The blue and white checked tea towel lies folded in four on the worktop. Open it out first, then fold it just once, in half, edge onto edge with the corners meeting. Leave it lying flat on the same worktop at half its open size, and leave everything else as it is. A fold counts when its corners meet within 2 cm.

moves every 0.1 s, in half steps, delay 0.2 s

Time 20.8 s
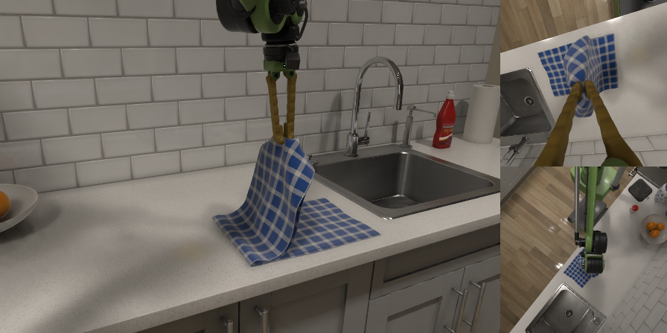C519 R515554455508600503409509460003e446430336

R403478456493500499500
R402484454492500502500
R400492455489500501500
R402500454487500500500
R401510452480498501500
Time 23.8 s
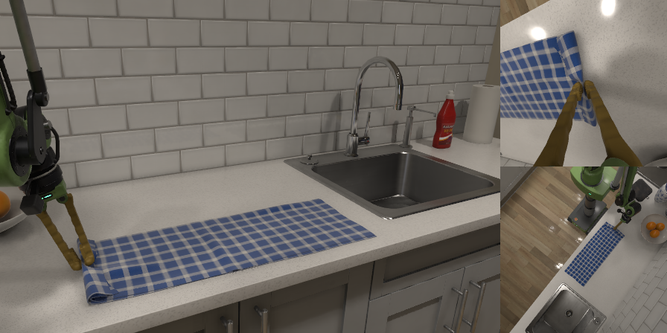C519 R425606414523597511412526461003e414432344

R497500499
R497502499
hold
hold
hold
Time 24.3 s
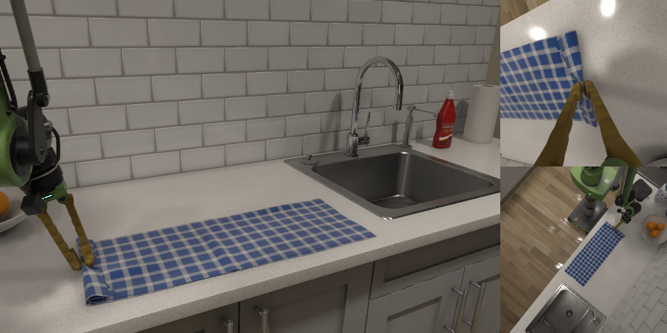C519 R425606414523597511412526461003e414432344

R496498500500500500540
R497496499500500500540
R500498500497500504540
R503500501496500511540
R504502503491500518540
R507500501487502524540
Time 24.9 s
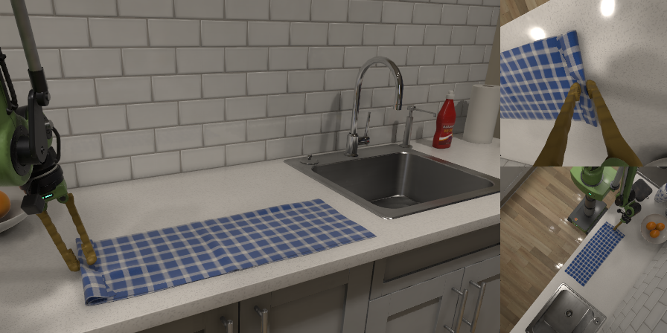C519 R425606414521597510411523460020e415431344

R508498503489502523537
R506498504492500520500
R500504500495500513500
R497508499496500506500
R482504491
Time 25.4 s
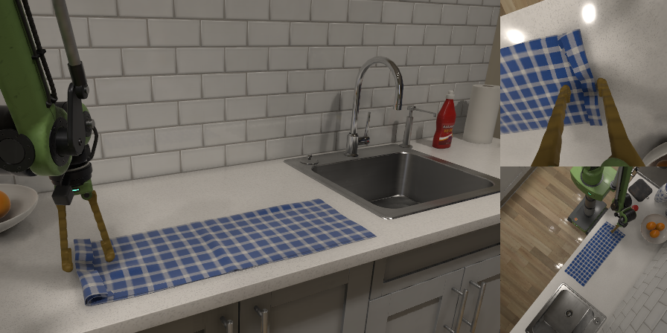C519 R427606415502600501409502460065e422432345

R466500485
R454496478
R447496477
R444496476
R443494474
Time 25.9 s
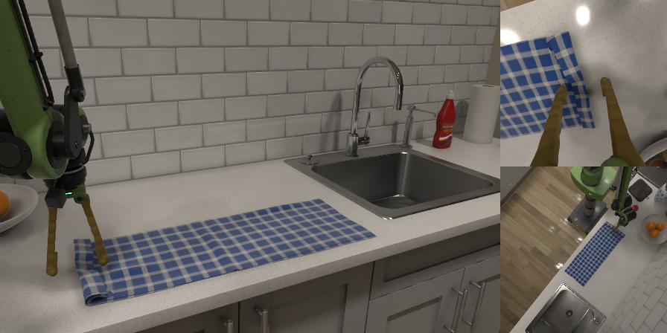C519 R420607412501600500408501460070e418431344

R446486475
R448474476
R460458486496500500500
R477446498491500500494
R511444519489500501500
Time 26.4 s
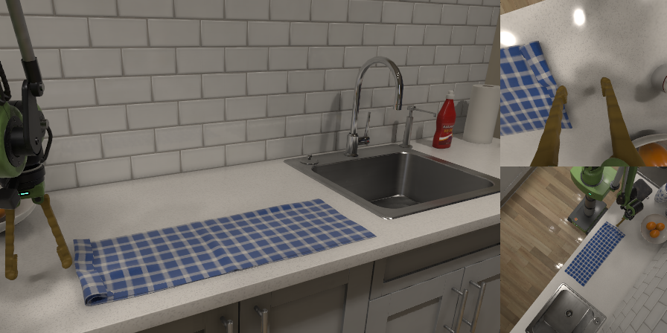C519 R406603406501600500408501460070e413428336

R544452536491500500480
R569472547501500502500
R577488549510500502485
R566498539511500499500
R547500528508500498500
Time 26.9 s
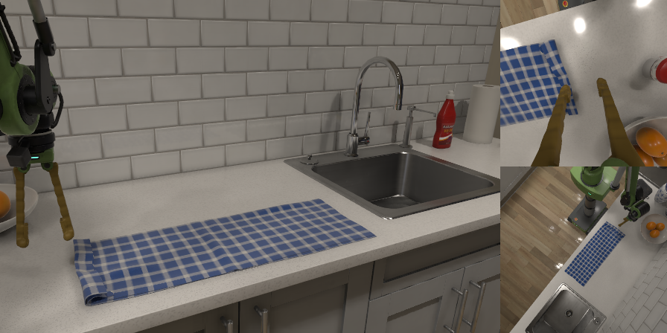C519 R415592413500600495408498460046e419425331

R522500514506500499500
hold
hold
hold
R506510488499500498505
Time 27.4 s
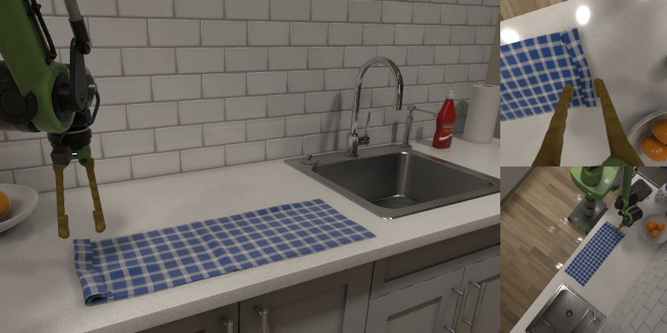C519 R424592418500600500408500460044e421426331

R514524478499500498514
R523540465
R527548456500500500516
R523550460
R511544472
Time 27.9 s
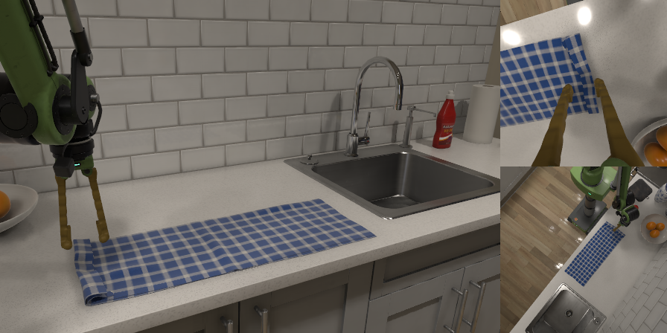C519 R428598413500600500408500460052e423428336

R490532478
R472516478
R457506476
R451500477
R451498477
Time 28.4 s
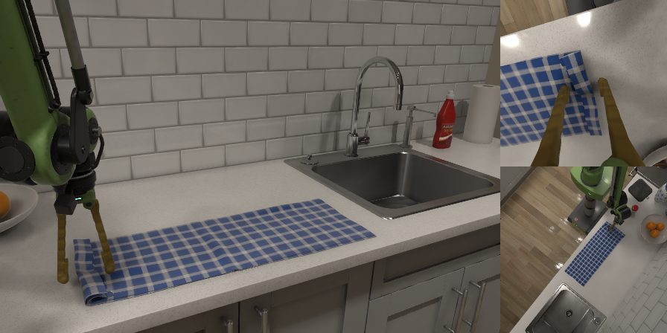C519 R427607405500600501408501460060e421430342

R451498477
R450498480
R450498480
R451496477
R452492479
